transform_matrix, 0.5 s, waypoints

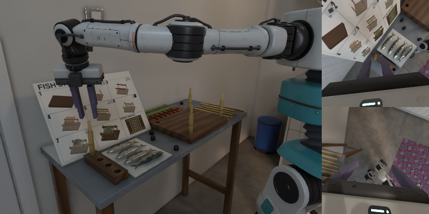R 340 -271 263, 0 0 -100, -77 -64 0, 128. L 207 787 178, 25 -6 -97, -24 -97 0, 32. Base. Camera -481 731 412, 92 -25 -31, -27 -96 0
right matrix: 0.642 -0.767 0.001 0.340 -0.767 -0.642 0.002 -0.271 -0.001 -0.003 -1.000 0.263; gripper: 0.128
left matrix: 0.939 -0.235 0.251 0.207 -0.227 -0.972 -0.063 0.787 0.259 0.003 -0.966 0.178; gripper: 0.032
base: 0.000 0.000 0.000

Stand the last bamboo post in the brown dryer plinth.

left matrix: 0.939 -0.234 0.252 0.207 -0.228 -0.972 -0.055 0.791 0.258 -0.006 -0.966 0.101
